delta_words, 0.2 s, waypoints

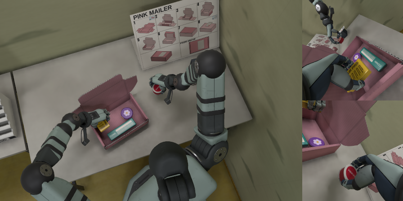R 32 1241 486, -6 100 -7, -78 0 63, 41, tips 12 12 105, 18 65 105, 3 66 105, -11 60 102. L -212 1242 327, 0 100 0, -82 0 -57, 41, tips 13 -9 104, 17 -63 105, 3 -63 105, -11 -63 102. Base. Camera 2143, 0 95 33, 100 0 0

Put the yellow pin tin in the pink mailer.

R left 8 up 3 near 11 tipaway 0 close 15t501515498i500492499m500494499r500499500 L right 7 down 23 away 8 cw 1 close 15t500484498i500509498m500505499r500502500
